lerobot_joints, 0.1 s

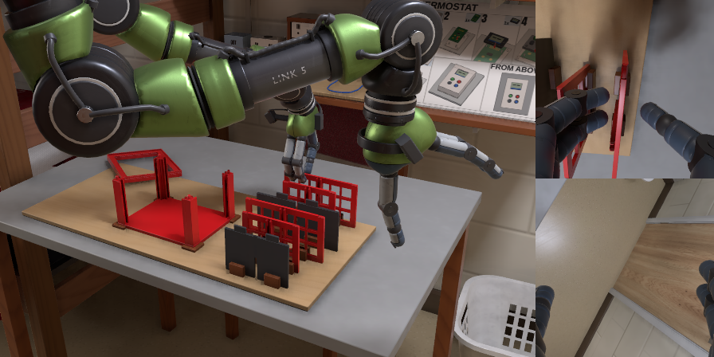R joints 11 10 96 0 -108 0, 592 -320 279, 59 -11 -80, 79 -15 60, 126, tips 0 -75 146, 12 74 147, -12 74 147. L joints -10 25 45 -39 -48 -112, 638 175 114, 0 0 -100, 80 60 0, 28, tips 0 23 145, 12 -22 146, -12 -22 146. Torso joints 829. Base. Camera 122 -867 626, 35 84 -41, 92 -39 -1
{"right_j1.pos": 11.1, "right_j2.pos": 9.8, "right_j3.pos": 95.5, "right_j4.pos": 0.2, "right_j5.pos": -108.3, "right_j6.pos": -0.1, "right_grip.pos": 100, "right_thumb_x.pos": 0.0, "right_thumb_y.pos": -74.9, "right_thumb_z.pos": 145.6, "right_index_x.pos": 11.5, "right_index_y.pos": 73.7, "right_index_z.pos": 146.7, "right_middle_x.pos": -11.5, "right_middle_y.pos": 73.7, "right_middle_z.pos": 146.7, "left_j1.pos": -9.9, "left_j2.pos": 25.5, "left_j3.pos": 45.1, "left_j4.pos": -39.1, "left_j5.pos": -47.8, "left_j6.pos": -112.0, "left_grip.pos": 22, "left_thumb_x.pos": 0.0, "left_thumb_y.pos": 23.0, "left_thumb_z.pos": 145.4, "left_index_x.pos": 11.5, "left_index_y.pos": -22.2, "left_index_z.pos": 146.4, "left_middle_x.pos": -11.5, "left_middle_y.pos": -22.2, "left_middle_z.pos": 146.4, "t1.pos": 828.7, "forward.pos": 0.0, "left.pos": 0.0, "turn_left.pos": 0.0}

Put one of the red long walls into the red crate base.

{"right_j1.pos": 11.1, "right_j2.pos": 9.7, "right_j3.pos": 95.6, "right_j4.pos": 0.2, "right_j5.pos": -108.3, "right_j6.pos": -0.1, "right_grip.pos": 100, "right_thumb_x.pos": 0.0, "right_thumb_y.pos": -74.8, "right_thumb_z.pos": 145.6, "right_index_x.pos": 11.5, "right_index_y.pos": 73.6, "right_index_z.pos": 146.8, "right_middle_x.pos": -11.5, "right_middle_y.pos": 73.6, "right_middle_z.pos": 146.8, "left_j1.pos": -9.9, "left_j2.pos": 25.6, "left_j3.pos": 44.5, "left_j4.pos": -39.5, "left_j5.pos": -47.4, "left_j6.pos": -111.4, "left_grip.pos": 22, "left_thumb_x.pos": 0.0, "left_thumb_y.pos": 22.8, "left_thumb_z.pos": 144.8, "left_index_x.pos": 11.5, "left_index_y.pos": -22.5, "left_index_z.pos": 146.5, "left_middle_x.pos": -11.5, "left_middle_y.pos": -22.5, "left_middle_z.pos": 146.5, "t1.pos": 828.7, "forward.pos": 0.0, "left.pos": 0.1, "turn_left.pos": 0.0}
